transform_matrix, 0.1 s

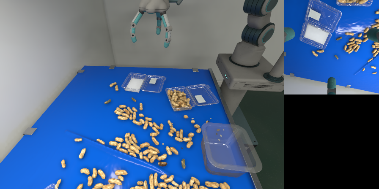R 596 258 1147, 5 -1 -100, 23 97 0, 153, tips 0 -88 179, 74 43 179, -74 43 179. Camera 541 916 1384, 14 -73 -67, -99 -14 -5
matrix: -0.971 0.233 0.048 0.596 0.232 0.973 -0.015 0.258 -0.050 -0.003 -0.999 1.147; gripper: 0.153; thumb: 0.000 -0.088 0.179; index: 0.074 0.043 0.179; middle: -0.074 0.043 0.179

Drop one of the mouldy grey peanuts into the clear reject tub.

matrix: -0.933 0.351 0.081 0.608 0.350 0.936 -0.021 0.270 -0.083 0.009 -0.996 1.125; gripper: 0.135; thumb: 0.000 -0.082 0.179; index: 0.063 0.037 0.179; middle: -0.063 0.037 0.179
